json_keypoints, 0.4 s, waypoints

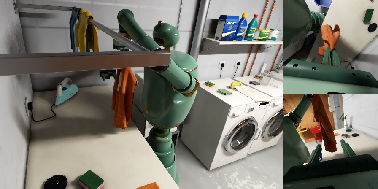R 358 -155 1170, 11 99 -9, 99 -11 0, 63. L 350 69 1347, 0 0 -100, 96 28 0, 5. Base. Camera 686 967 1638, -41 -80 -44, -91 41 9
{"right": {"points": [344.8, -273.7, 1180.2, 317.4, -150.2, 1169.9, 399.4, -159.7, 1169.7]}, "left": {"points": [349.4, 69.2, 1466.7, 361.9, 72.8, 1346.8, 337.4, 65.6, 1346.7]}, "base": [0.0, 0.0, 0.000]}

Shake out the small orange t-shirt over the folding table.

{"right": {"points": [337.8, -239.6, 1181.2, 328.0, -114.3, 1170.9, 403.4, -132.4, 1170.7]}, "left": {"points": [360.1, 69.9, 1466.8, 371.2, 75.3, 1346.9, 349.3, 64.5, 1346.8]}, "base": [0.2, 0.0, 0.000]}
